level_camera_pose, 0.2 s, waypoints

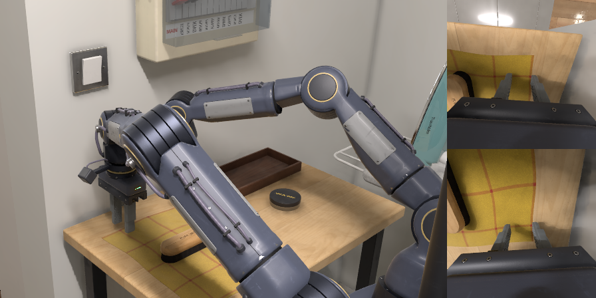R -72 690 1213, 1 100 -1, -69 1 73, 41. L -190 689 1105, 0 100 0, -69 0 72, 36. Base. Camera 722, 2 42 91, 100 -4 0
R482672553501600499431501573041 L452672526500600500431500572036 B500500500

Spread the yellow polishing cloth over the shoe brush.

R482673554500600499431501573036 L453673527500600500431500572036
